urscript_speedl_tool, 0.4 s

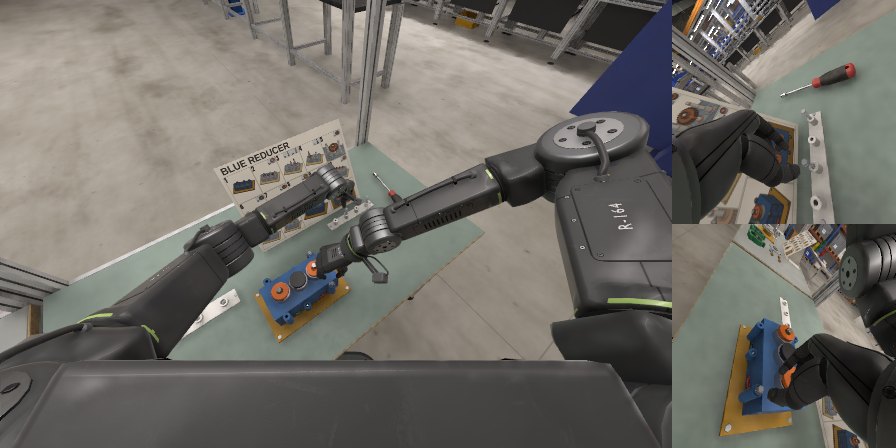R -12 537 205, 0 100 0, -99 0 -10, 12, tips 13 22 105, 13 57 106, 6 36 62, -8 34 55, -18 34 49. L 35 588 488, 0 100 0, -40 0 -91, 12, tips 13 -22 104, 13 -57 106, 5 -36 62, -8 -34 56, -18 -33 50. Base. Head 0 56. Camera 1548, 0 83 56, 100 0 0

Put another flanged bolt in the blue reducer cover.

speedl(in_tool([0.001, 0.001, 0.001, 0.00, 0.00, 0.00]), a=5) # right
rq_move(216) # right
set_thumb([0.000, 0.000, 0.000]) # right
set_index([0.000, 0.000, 0.000]) # right
set_middle([0.000, 0.000, 0.000]) # right
set_ring([0.000, 0.000, 0.000]) # right
set_little([0.000, 0.000, 0.000]) # right
speedl(in_tool([0.003, -0.003, 0.056, 0.00, 0.00, 0.02]), a=5) # left
rq_move(217) # left
set_thumb([0.000, 0.000, 0.000]) # left
set_index([0.000, 0.000, 0.000]) # left
set_middle([0.000, 0.000, 0.000]) # left
set_ring([0.000, 0.000, 0.000]) # left
set_little([0.000, 0.000, 0.000]) # left
set_base([0.000, 0.000, 0.000])
set_head([0.00, 0.00])
